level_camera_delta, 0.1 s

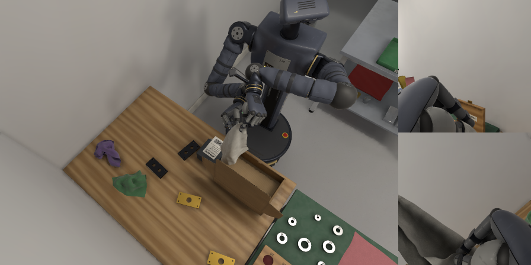R 99 1027 514, 14 17 -98, -97 -16 -17, 0, tips 15 40 125, 17 51 126, 6 45 63, -10 42 56, -22 41 51. L 116 877 445, -40 67 -62, -34 52 78, 0, tips 5 -45 123, 18 -45 124, 6 -45 62, -10 -43 56, -22 -42 51. Base. Camera 1386, -4 89 44, 100 5 0

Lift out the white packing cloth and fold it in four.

R486491507504500514501t502517494i503484493m500500500r500501499l500500500 L508506499498508496501t511485495i502512495m500500500r500500500l501501500
